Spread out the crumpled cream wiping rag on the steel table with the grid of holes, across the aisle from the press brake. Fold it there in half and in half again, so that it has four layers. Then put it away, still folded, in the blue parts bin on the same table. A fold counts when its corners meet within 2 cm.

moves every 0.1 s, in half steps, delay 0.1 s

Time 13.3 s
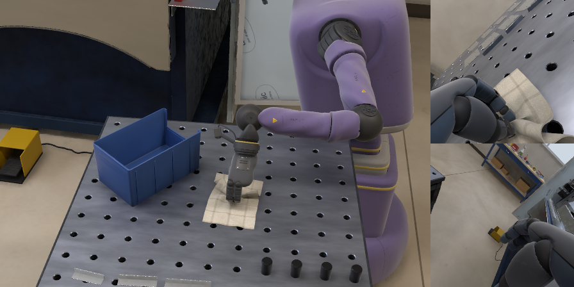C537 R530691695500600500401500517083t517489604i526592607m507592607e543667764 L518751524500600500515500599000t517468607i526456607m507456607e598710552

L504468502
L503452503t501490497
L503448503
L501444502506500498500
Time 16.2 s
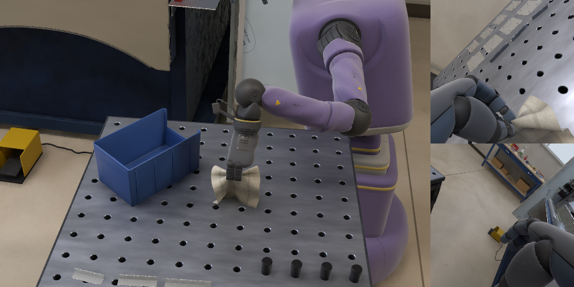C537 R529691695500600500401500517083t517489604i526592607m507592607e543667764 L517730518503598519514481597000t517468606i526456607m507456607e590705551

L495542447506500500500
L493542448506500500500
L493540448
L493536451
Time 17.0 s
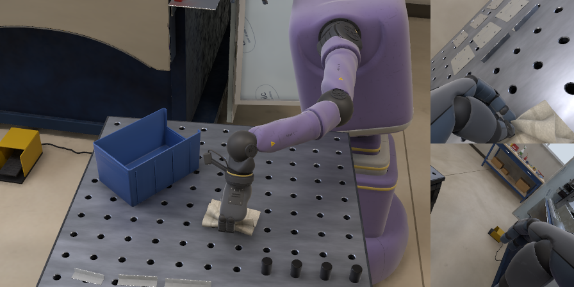C537 R529691695500600500401500517083t517489604i526592607m507592607e543667764 L514748495504597525514475596000t517468606i526456607m507456607e577699552

L503496500
L503496503498500501500
hold
hold
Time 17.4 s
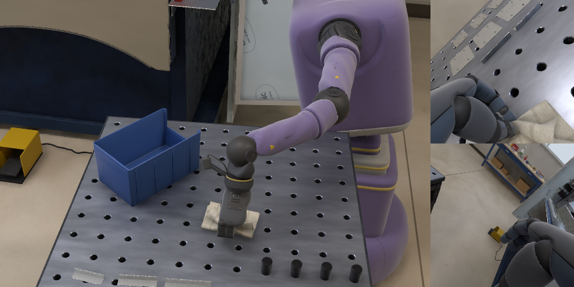C537 R530691695500600500401500517083t517489604i526592607m507592607e543667764 L513749494504597524514476596000t517468606i526456607m507456607e576699552

hold
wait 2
L505494503
hold
hold
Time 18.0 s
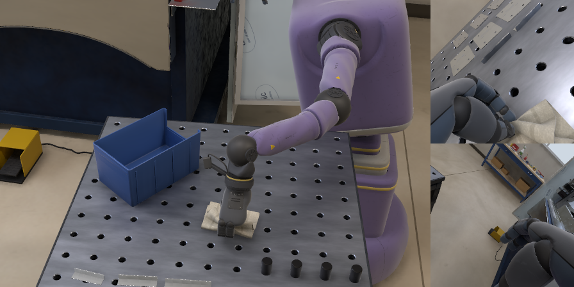C537 R529691695500600500401500517083t517489604i526592607m507592607e543667764 L514749494503597524514476596000t517468606i526456607m507456607e576699552

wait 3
Lt500496499i500499499m500498500
Lt500508500i500487501m500486501
Lt500518499i500482499m500477500
Lt500519499i500480499m500481499
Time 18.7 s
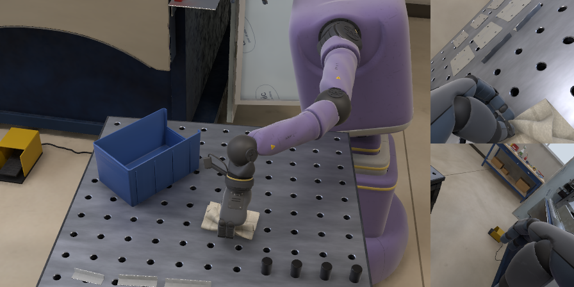C537 R529691695500600500401500517083t517489604i526592607m507592607e543667764 L514749494503597524514476596007t517471606i526449608m507449608e577699552

Lm500488499
hold
Lm500498500
hold
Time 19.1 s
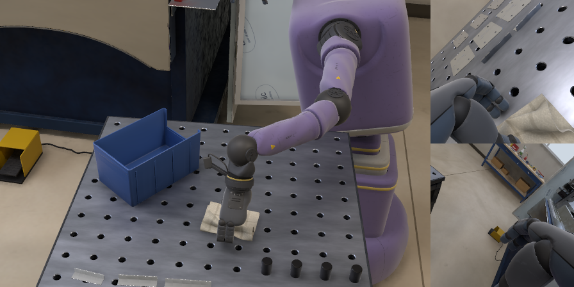C537 R529691695500600500401500517083t517489604i526592607m507592607e543667764 L514749494503597524514476596038t517487605i526433607m507433607e577699552

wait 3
L503492503
L504470502
L507448502500502500500
L520446502500512500500
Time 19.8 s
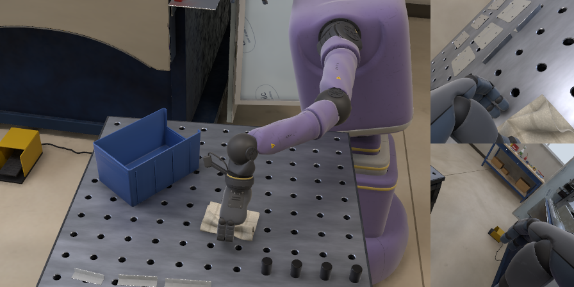C537 R529691695500600500401500517083t517489604i526592607m507592607e543667764 L514747494503597524514476596039t517487605i526433606m507433606e577699552

L531456500498524501500
L543466498498532501500
L549472496498534501500
L551474496496536501500
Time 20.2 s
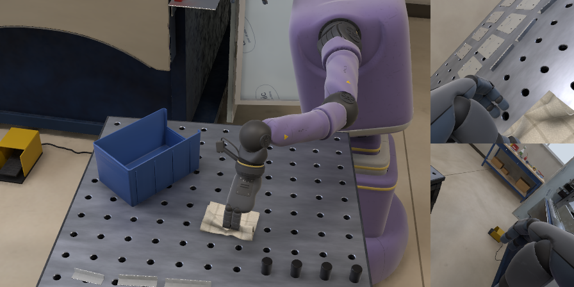C537 R530691695500600500401500517083t517489604i526592607m507592607e543667764 L519737493506597523529476593039t517487605i526433606m507433606e582702551

L550474497496536501500e538514499
L550476497497536503500
L550476497498536501500
L550474497498536501500
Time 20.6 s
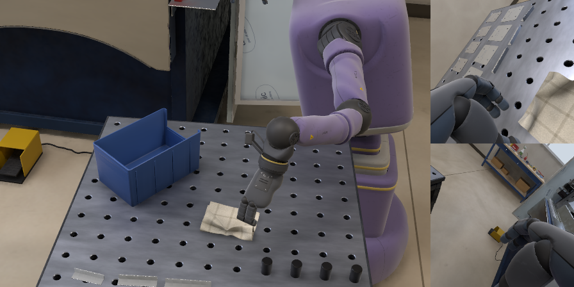C537 R530691695500600500401500517083t517489604i526592607m507592607e543667764 L530733492511598518553479582039t517487605i526433606m507433606e591706551

L550474497497536503500
L551476496497536503500
L549476496497534500500
L533484499497522500500
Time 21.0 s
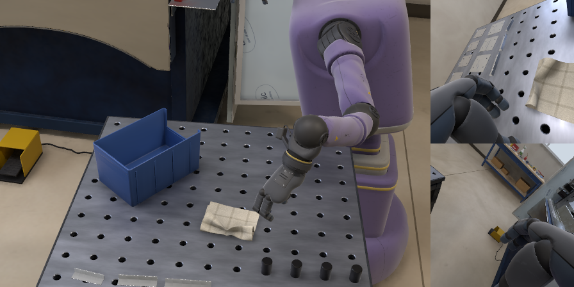C537 R530691695500600500401500517083t517489604i526592607m507592607e543667764 L541728491514598513574481565039t517487605i526433606m507433606e595709551

hold
hold
hold
hold
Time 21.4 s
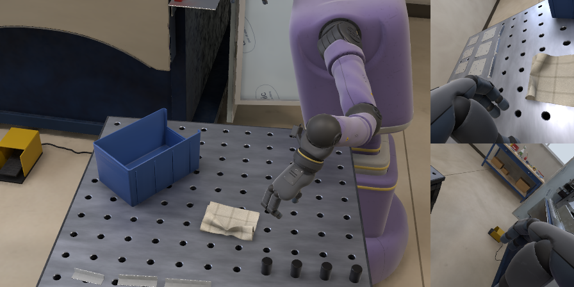C537 R529691695500600500401500517083t517489604i526592607m507592607e543667764 L545726491516598511580481558039t517487605i526433606m507433606e597709551

hold
L501496502
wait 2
L486504509500514503500t500499500
L470512517500528506500i500501500m500501500
L464514522499534508500
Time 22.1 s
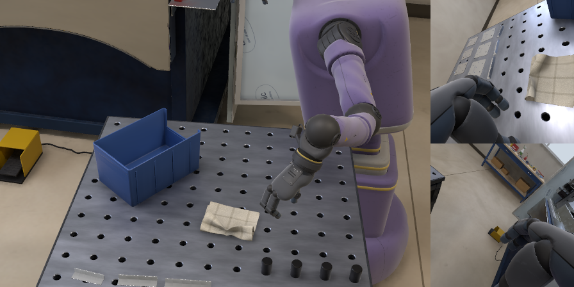C537 R530691695500600500401500517083t517489604i526592607m507592607e543667764 L544727491515598510582481554039t517487605i526433606m507433606e596709551

L464514522498534510500
L466514521498534510500
L466516521499534508500
L466516521499532508500
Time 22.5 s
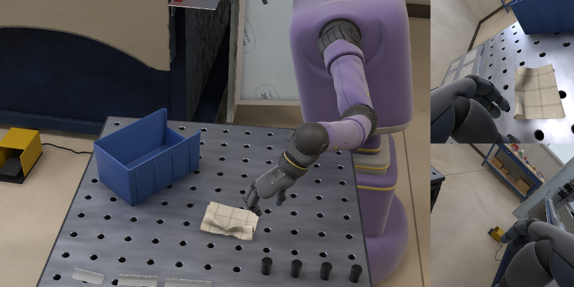C537 R529691695500600500401500517083t517489604i526592607m507592607e543667764 L535731495512599506594487531038t517486605i526433606m507433606e594710551

L464514522496532508500
L466514521496532508500
L464514520499534508500
L466516521499534508500
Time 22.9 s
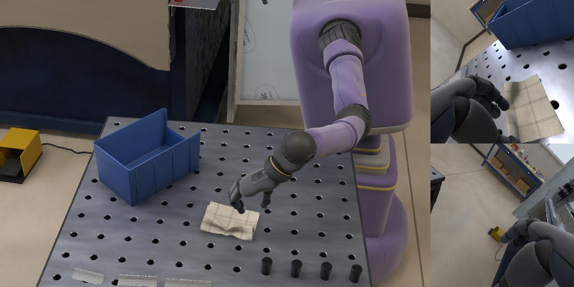C537 R529691695500600500401500517083t517489604i526592607m507592607e543667764 L526736499507600502599493507038t517486605i526433606m507433606e590710551

L466516521499532508500
L471520519499528508500
L476526515498524507500
L486536509498514504500
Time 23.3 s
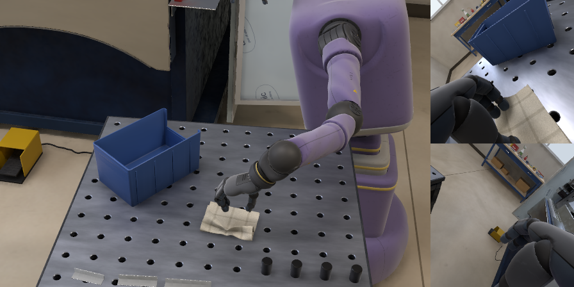C537 R529691695500600500401500517083t517489604i526592607m507592607e543667764 L518740503502600501598498483038t517486605i526433606m507433606e585708551

L498542504
L504538502e503502500
L504528502e499500498
L503512503
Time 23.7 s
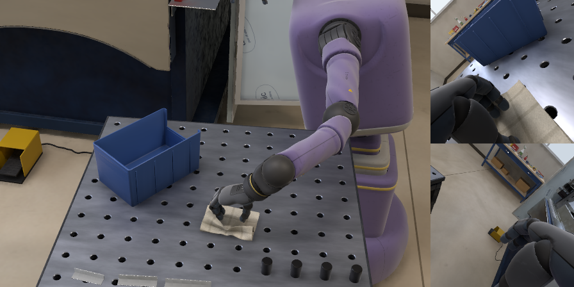C537 R529691695500600500401500517083t517489604i526592607m507592607e543667764 L516750504500600500597500476038t517486605i526433606m507433606e583708552

hold
hold
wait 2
L504496505
hold
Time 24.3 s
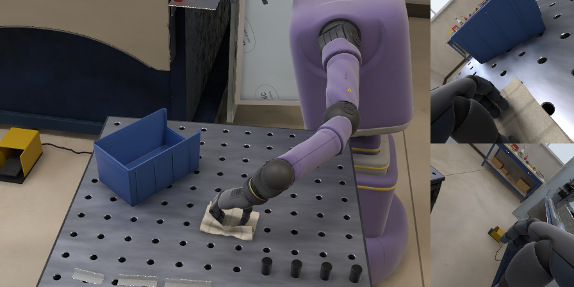C537 R529691695500600500401500517083t517489604i526592607m507592607e543667764 L516752504500600500597500476038t517486605i526433606m507433606e583708552

hold
hold
L503500503
L503502503
Lt500499501
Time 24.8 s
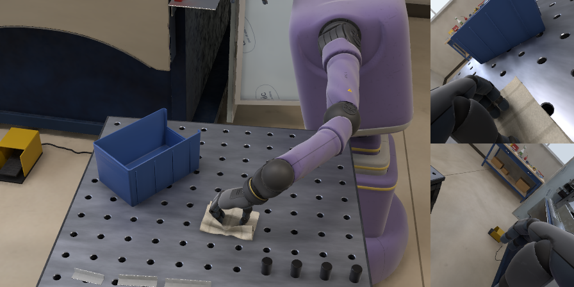C537 R530691695500600500401500517083t517489604i526592607m507592607e543667764 L516752504500600500597500476038t516487605i526433606m507433606e584709552

hold
Lt501499501
hold
Lt501494500i500505500m500505500
hold
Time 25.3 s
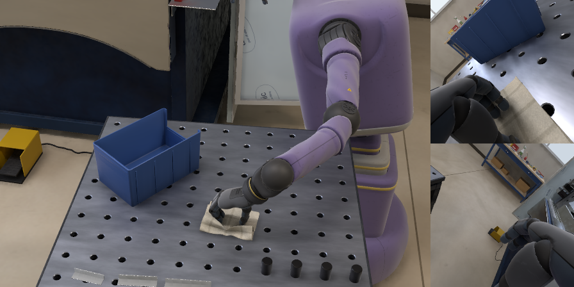C537 R530691695500600500401500517083t517489604i526592607m507592607e543667764 L516752504501600500597499476038t516487606i526434606m507434606e583708552

L505500503t500494499i500505500m500505500
Lt500494499i500505500m500505500
L504500502t500495500i500505500m500505500
L504498502t500496500i500505500m500505500
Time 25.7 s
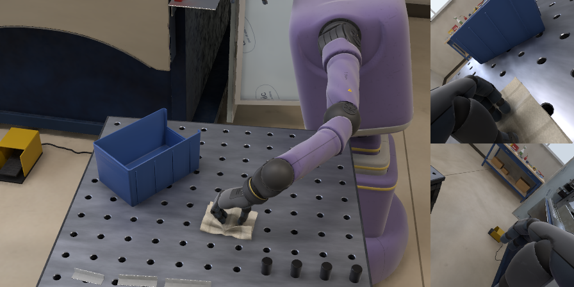C537 R529691695500600500401500517083t517489604i526592607m507592607e543667764 L516752505501600500597499476025t517481605i526440606m507440606e584709552

Lt500496500i500505500m500505500
Lt500495500i500505500m500505500
Li500505500m500505500
L504496502t500495500i500505500m500505500
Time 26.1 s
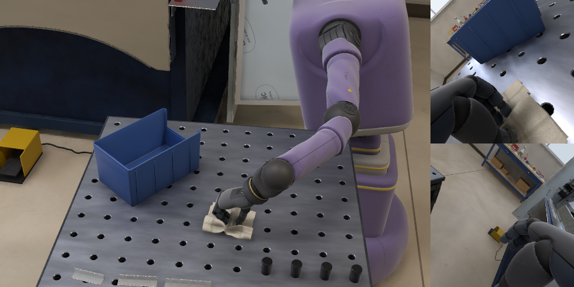C537 R530691695500600500401500517083t517489604i526592607m507592607e543667764 L516752504501600500597500476014t517476606i526446606m507446606e584709552

Lt500495500i500505500m500505500
Lt500495500i500505500m500505500
Lt500494500i500505500m500505500
Lt500494500i500505500m500505500
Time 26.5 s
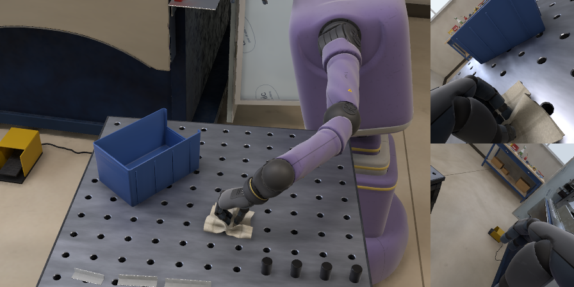C537 R530691695500600500401500517083t517489604i526592607m507592607e543667764 L516752504501600500597500476004t517471606i526452607m507452607e584709552

Lt500494500i500505500m500505500
Lt500493500i500506500m500506500
hold
L503496503t501492497i500505497m500504498
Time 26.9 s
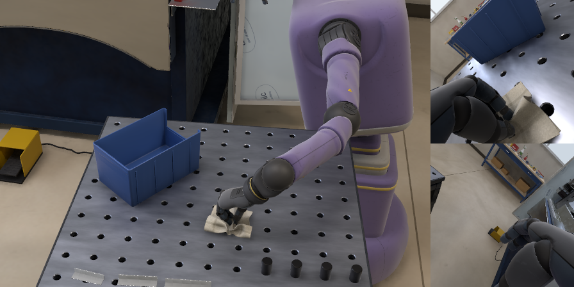C537 R530691695500600500401500517083t517489604i526592607m507592607e543667764 L516751504500600500597500476000t516469607i526456608m507456608e584709552

L501472507t501488496i500507496m500506497
L498444510
L493436514502502506500
L489446517503504513500t501489497m500505498
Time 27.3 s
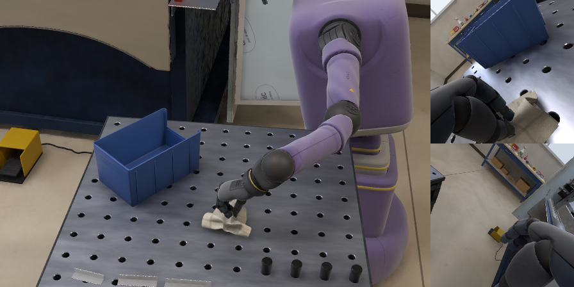C537 R529691695500600500401500517083t517489604i526592607m507592607e543667764 L515744505500600500597500476000t517468607i526456608m507456608e584708552

L485460520507506520500i500507497
L482472523510508531500
L480478522511508535500
L481482524513508534500
